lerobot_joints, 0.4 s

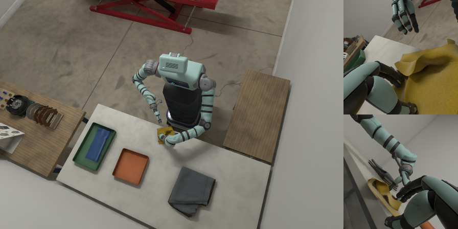R joints 11 42 -34 138 11 -38 41, 409 -70 35, 51 43 -75, 57 48 67, 40, tips 12 13 105, 18 65 105, 4 66 105. L joints 70 30 -45 75 116 -91 -28, 541 15 14, 0 -2 -100, 19 98 -2, 44, tips 12 -11 105, 18 -68 106, 3 -66 105. Torso joints 173. Base. Camera 826 362 1580, -30 -21 -93, -35 93 -10
{"right_j1.pos": 10.8, "right_j2.pos": 42.0, "right_j3.pos": -33.7, "right_j4.pos": 138.4, "right_j5.pos": 11.4, "right_j6.pos": -38.4, "right_j7.pos": 41.0, "right_grip.pos": 50, "right_thumb_x.pos": 12.5, "right_thumb_y.pos": 13.0, "right_thumb_z.pos": 104.6, "right_index_x.pos": 17.9, "right_index_y.pos": 65.2, "right_index_z.pos": 105.4, "right_middle_x.pos": 3.5, "right_middle_y.pos": 65.8, "right_middle_z.pos": 105.0, "left_j1.pos": 69.6, "left_j2.pos": 29.8, "left_j3.pos": -45.0, "left_j4.pos": 75.1, "left_j5.pos": 116.5, "left_j6.pos": -90.8, "left_j7.pos": -27.9, "left_grip.pos": 54, "left_thumb_x.pos": 12.3, "left_thumb_y.pos": -11.1, "left_thumb_z.pos": 104.7, "left_index_x.pos": 17.6, "left_index_y.pos": -68.4, "left_index_z.pos": 105.9, "left_middle_x.pos": 3.5, "left_middle_y.pos": -66.4, "left_middle_z.pos": 105.3, "t1.pos": 172.6, "forward.pos": 0.0, "left.pos": 0.0, "turn_left.pos": 0.0}

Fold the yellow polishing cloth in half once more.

{"right_j1.pos": 10.9, "right_j2.pos": 42.0, "right_j3.pos": -33.7, "right_j4.pos": 138.5, "right_j5.pos": 11.4, "right_j6.pos": -38.4, "right_j7.pos": 41.1, "right_grip.pos": 50, "right_thumb_x.pos": 12.6, "right_thumb_y.pos": 12.8, "right_thumb_z.pos": 104.6, "right_index_x.pos": 17.9, "right_index_y.pos": 65.3, "right_index_z.pos": 105.4, "right_middle_x.pos": 3.6, "right_middle_y.pos": 65.2, "right_middle_z.pos": 105.0, "left_j1.pos": 68.8, "left_j2.pos": 30.8, "left_j3.pos": -45.0, "left_j4.pos": 77.3, "left_j5.pos": 114.2, "left_j6.pos": -88.7, "left_j7.pos": -24.9, "left_grip.pos": 81, "left_thumb_x.pos": 12.6, "left_thumb_y.pos": -0.1, "left_thumb_z.pos": 103.8, "left_index_x.pos": 17.6, "left_index_y.pos": -74.9, "left_index_z.pos": 105.6, "left_middle_x.pos": 3.5, "left_middle_y.pos": -80.0, "left_middle_z.pos": 104.2, "t1.pos": 172.4, "forward.pos": 0.1, "left.pos": 0.2, "turn_left.pos": 0.0}
